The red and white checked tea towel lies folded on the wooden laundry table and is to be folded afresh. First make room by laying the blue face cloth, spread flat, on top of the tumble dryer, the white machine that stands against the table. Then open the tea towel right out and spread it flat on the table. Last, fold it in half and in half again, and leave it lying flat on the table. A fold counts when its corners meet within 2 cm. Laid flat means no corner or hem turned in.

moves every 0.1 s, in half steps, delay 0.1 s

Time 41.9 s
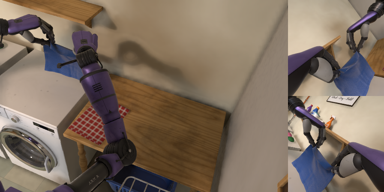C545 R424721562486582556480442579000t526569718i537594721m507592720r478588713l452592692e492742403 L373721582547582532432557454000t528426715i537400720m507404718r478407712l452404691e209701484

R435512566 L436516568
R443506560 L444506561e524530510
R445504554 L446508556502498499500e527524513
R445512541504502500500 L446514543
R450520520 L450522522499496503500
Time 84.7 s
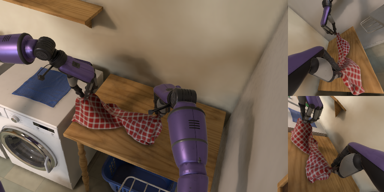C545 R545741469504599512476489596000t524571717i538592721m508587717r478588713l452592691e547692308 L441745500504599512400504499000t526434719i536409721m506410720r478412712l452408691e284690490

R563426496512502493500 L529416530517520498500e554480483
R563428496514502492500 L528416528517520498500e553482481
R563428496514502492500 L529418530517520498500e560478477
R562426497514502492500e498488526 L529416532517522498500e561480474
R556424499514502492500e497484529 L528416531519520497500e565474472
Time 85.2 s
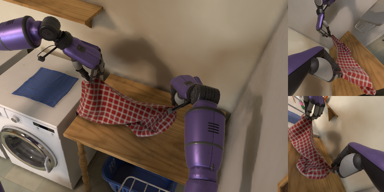C545 R563721469509596525474478594000t523571717i538592721m508587717r478588713l452592691e547691305 L449723509508597525402502522000t526434719i536409721m506410720r478412712l452408691e296680485

R550420505516502492500e499482537 L523414531520518496500e561470470
R538420512516502492500 L516416530521514498500e560468468
R530416523518502491500 L512414532523512497500e553468467
R519414528518502491500 L508414532523512497500e547456464
R515414528518502491500 L505414531521510498500e543438457
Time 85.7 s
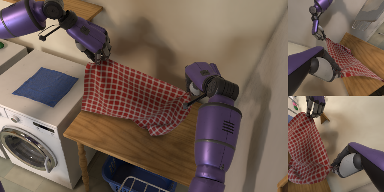C545 R577699474514591539473465590000t523571717i538592721m508587717r478588713l452592691e546687307 L456699520515591538409498540000t527434719i536409721m506410720r478412712l452408691e308669477

R512412527519502492500 L504412529521508498500e540428452
R511422521517502493500 L502420526521506498500e545446453
R509446518514500492500 L501442520517504498500e544478463
R508468514511502494500 L499464514512502498500e540500477
R504488507505502497500 L498486505e535512488
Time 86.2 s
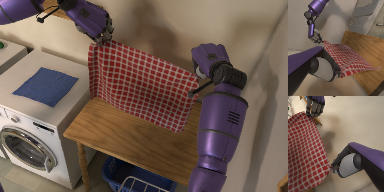C545 R581677482519583552471455584000t523571717i538592721m508587717r478588713l452592691e545682313 L458677529520584551413491548000t527434719i536409721m506410720r478412712l452408691e314651466

R499494498 L497494499e532514492
Le530514493
hold
hold
hold
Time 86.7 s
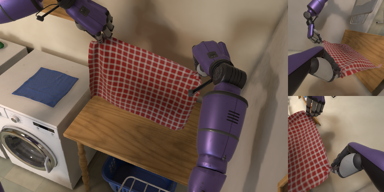C545 R582676483521582553471453583000t523571717i538592721m508587717r478588713l452592691e545682313 L458675530520582554413490548000t527434719i536409721m506410720r478412712l452408691e314650466

hold
hold
hold
hold
hold
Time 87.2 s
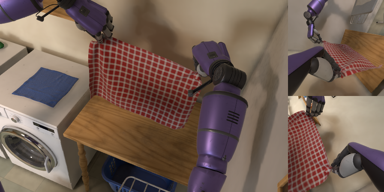C545 R582676483521582553471453583000t523572717i538592721m508587717r478588713l452592691e545682313 L458676530520582554413490548000t527434719i536409721m506410720r478412712l452408691e314650466

hold
hold
hold
hold
hold
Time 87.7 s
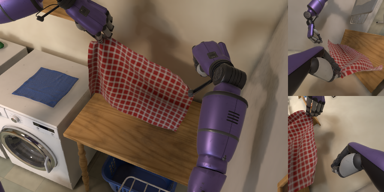C545 R582676483521582553471453583000t524574716i537587720m508589718r478588713l452592691e545682313 L458676530520582554413490548000t527434719i536409721m506410720r478412712l452408691e314650466

L497498495500502500500
Rt504512496i499495496m500498499r500504500l500504500
hold
hold
Rt504513496i499491497
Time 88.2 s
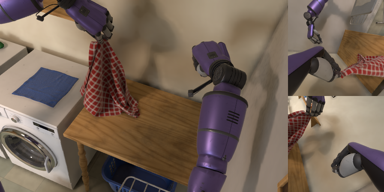C545 R582676483521582553471453583000t524575716i537590719m507590718r478591713l452595691e545682313 L458676530521582553413490549000t527434719i536409721m506410720r478412712l452408691e314651466

Rt503505498i499495498m500499500
Rt502498501i500499500m499501501
Rt502496501
Ri500499500
Ri500499499
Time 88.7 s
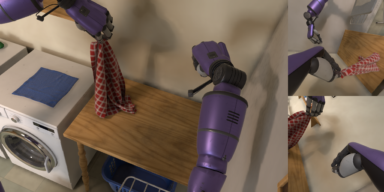C545 R582676483521582553471453583000t524573716i538592720m506591719r478592713l452596691e545682313 L458676530521582553413490549000t527434719i536409721m506410720r478412712l452408691e314651466

hold
hold
hold
Rt502510497i499494499m501497499
Rt503519493i498489496m501495497
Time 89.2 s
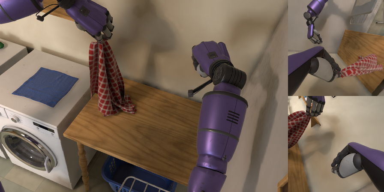C545 R582676483521582553471453583000t525571717i538592719m506591719r478592713l452596691e545682313 L458676530521582553413490549000t527434719i536409721m506410720r478412712l452408691e314651466

hold
Rt502509496i499494497m500498499
Rt502501499i500498499m500500501
Rt501497500i501500500m500501501
hold
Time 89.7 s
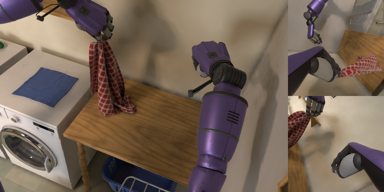C545 R582676483521582553471453583000t525574715i537591719m507589718r478592713l452596691e545682313 L458676530521582553413490549000t527434719i536409721m506410720r478412712l452408691e314651466

Rt501498500
Rt501500500
Rt502509498i499495499m500498499
Rt503518494i499490496m500496497
Rt503521492i498489495m500495497
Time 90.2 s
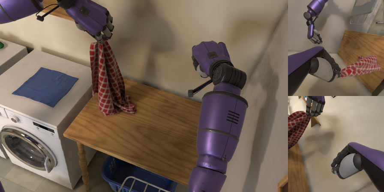C545 R582676483521582553471453583000t525572715i538591719m507590719r478592713l452596691e545682313 L458676530521582553413490549000t527434719i536409721m506410720r478412712l452408691e314651466

Rt502512496i499493497m501497499
Rt501504499i499497499m501499500
Rt500496501i500500501m500501501
Rt500495501i500501501
hold
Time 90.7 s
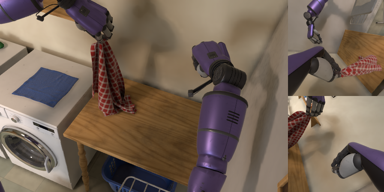C545 R582676483521582553471453583000t525572715i538592720m507590719r478592713l452596691e545682313 L458676530521582553413490549000t527434719i536409721m506410720r478412712l452408691e314651466

Rt501500500i500499499
Rt502511497i499494497m500498499
Rt503520494i499489496m501496498
Rt503520493i499489496m501495498
Rt502511496i499493497m500497498
Rt501503499i499497499m500499500
